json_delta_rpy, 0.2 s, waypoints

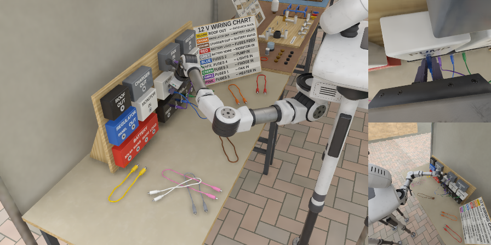R 864 -1 197, 50 -15 -85, 1 -98 18, 12. Base. Camera 145 1166 1051, 39 -69 -61, -88 -46 -4

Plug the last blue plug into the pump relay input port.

{"arm": {"position": {"x": -0.9, "y": 0.2, "z": 0.0}, "rotation": {"roll": 0.2, "pitch": 0.3, "yaw": 0.2}, "grip": 0.26}, "base": {"forward": 0.0, "left": -0.3, "turn_left": 0.0}}
